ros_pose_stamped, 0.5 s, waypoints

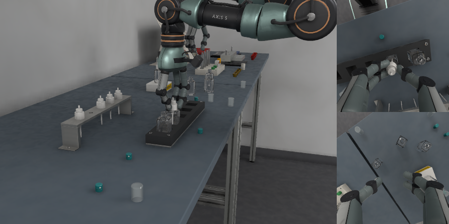R 557 -331 1013, 0 0 -100, 31 95 0, 45, tips 0 -32 145, 12 30 146, -12 30 147. L 405 218 927, 0 0 -100, 19 98 0, 12, tips 0 15 145, 12 -15 146, -12 -14 146. Base. Camera 20 1018 1164, 43 -86 -28, -90 -44 0
right_pose: {position: {x: 0.5569, y: -0.3310, z: 1.0126}, orientation: {x: -0.156, y: -0.988, z: 0.002, w: 0.000}}
right_gripper: {position: 0.0447}
right_thumb: {thumb_x: 0.0000, thumb_y: -0.0315, thumb_z: 0.1453}
right_index: {index_x: 0.0115, index_y: 0.0302, index_z: 0.1464}
right_middle: {middle_x: -0.0115, middle_y: 0.0303, middle_z: 0.1466}
left_pose: {position: {x: 0.4048, y: 0.2182, z: 0.9270}, orientation: {x: 0.095, y: 0.995, z: -0.002, w: 0.000}}
left_gripper: {position: 0.0120}
left_thumb: {thumb_x: 0.0000, thumb_y: 0.0147, thumb_z: 0.1448}
left_index: {index_x: 0.0115, index_y: -0.0147, index_z: 0.1463}
left_middle: {middle_x: -0.0115, middle_y: -0.0141, middle_z: 0.1462}
base: {forward: 0.0000, left: 0.0000, turn_left: 0.000}

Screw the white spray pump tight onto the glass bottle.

right_pose: {position: {x: 0.5567, y: -0.3310, z: 1.0126}, orientation: {x: -0.156, y: -0.988, z: 0.002, w: 0.000}}
right_gripper: {position: 0.0449}
right_thumb: {thumb_x: 0.0000, thumb_y: -0.0318, thumb_z: 0.1452}
right_index: {index_x: 0.0115, index_y: 0.0295, index_z: 0.1463}
right_middle: {middle_x: -0.0115, middle_y: 0.0304, middle_z: 0.1465}
left_pose: {position: {x: 0.4068, y: 0.2175, z: 0.9272}, orientation: {x: 0.405, y: 0.914, z: 0.001, w: 0.002}}
left_gripper: {position: 0.0000}
left_thumb: {thumb_x: 0.0000, thumb_y: -0.0023, thumb_z: 0.1367}
left_index: {index_x: 0.0115, index_y: 0.0003, index_z: 0.1406}
left_middle: {middle_x: -0.0115, middle_y: -0.0008, middle_z: 0.1403}
base: {forward: -0.0001, left: 0.0000, turn_left: 0.000}
